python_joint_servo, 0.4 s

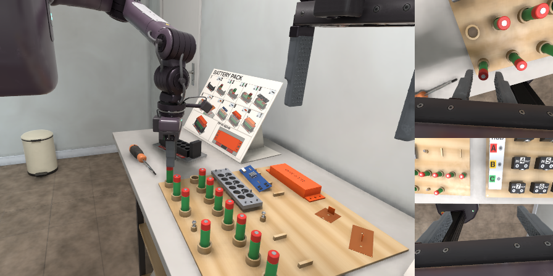R joints 1 127 6 125 -72 33 132, 363 -362 333, 0 0 -100, 0 -100 0, 110. L joints 89 30 -113 111 -68 -9 -40, 383 97 87, 0 0 -100, -49 -87 0, 36. Torso joints 840. Base. Camera 118 -520 389, 49 81 -34, 86 -50 5
right.servo_j([0.013, 2.209, 0.103, 2.184, -1.249, 0.574, 2.310])
right.gripper.move(0.110)
left.servo_j([1.558, 0.526, -1.973, 1.939, -1.189, -0.155, -0.702])
left.gripper.move(0.036)
torso.move(0.840)
base.move(0.000, 0.000, 0.000)

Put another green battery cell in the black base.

right.servo_j([0.015, 2.209, 0.102, 2.185, -1.249, 0.574, 2.310])
left.servo_j([1.534, 0.518, -1.986, 1.916, -1.167, -0.176, -0.717])
